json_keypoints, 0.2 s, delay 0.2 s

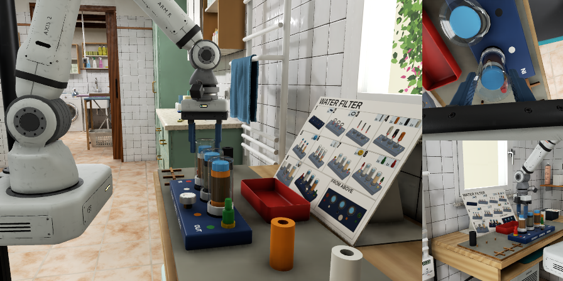R 442 35 146, 0 0 -100, -99 15 0, 51. Base. Camera 421 -761 309, 4 98 -18, 100 -4 0
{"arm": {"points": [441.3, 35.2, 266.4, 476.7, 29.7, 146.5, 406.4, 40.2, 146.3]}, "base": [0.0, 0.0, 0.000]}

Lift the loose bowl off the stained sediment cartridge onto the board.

{"arm": {"points": [441.5, 32.5, 269.7, 470.0, 45.0, 149.8, 413.1, 20.5, 149.7]}, "base": [0.0, 0.0, 0.001]}
